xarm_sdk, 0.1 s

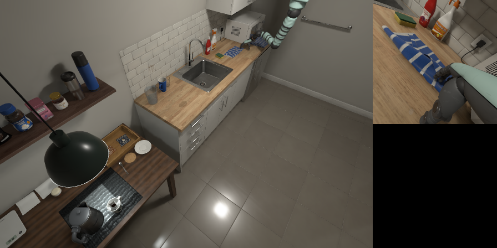R 432 -130 187, -2 0 -100, 96 26 -2, 91, tips 15 -4 124, 26 102 125, 5 102 125, -16 102 121, -39 100 104. Base. Camera -401 2166 1397, 40 -50 -77, -78 -62 -1
arm.set_servo_cartesian([432.2, -130.3, 186.9, -179.1, -0.1, 105.2])
arm.set_gripper_position(809)
arm.move_thumb(15.1, -4.5, 124.3)
arm.move_index(25.6, 102.1, 125.2)
arm.move_middle(5.0, 101.8, 124.9)
arm.move_ring(-15.7, 102.0, 121.3)
arm.move_little(-39.2, 99.8, 104.4)
base.move(0.0, 0.0, 0.0)

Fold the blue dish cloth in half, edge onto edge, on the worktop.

arm.set_servo_cartesian([448.0, -134.3, 207.9, -178.7, 0.1, 102.7])
arm.set_gripper_position(762)
arm.move_thumb(15.1, -2.7, 124.4)
arm.move_index(24.8, 96.8, 124.8)
arm.move_middle(5.0, 100.8, 124.9)
arm.move_ring(-14.7, 96.0, 121.3)
arm.move_little(-38.2, 96.8, 105.4)
base.move(0.0, 0.1, 0.0)
